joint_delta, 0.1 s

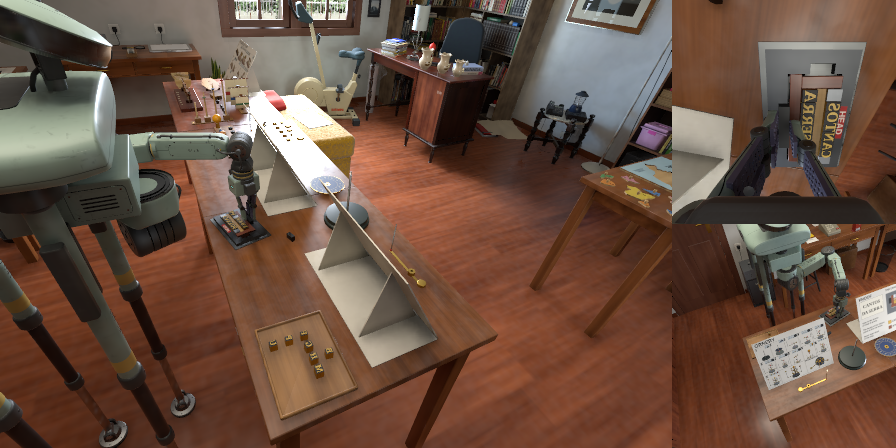R joints -110 94 85 131 -96 -92 55, 482 259 46, 0 1 -100, -97 -24 0, 13. Torso joints 612. Base. Camera 307 -720 746, 37 71 -60, 90 -42 6

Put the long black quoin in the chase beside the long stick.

R501500498500497499498495 B500500500
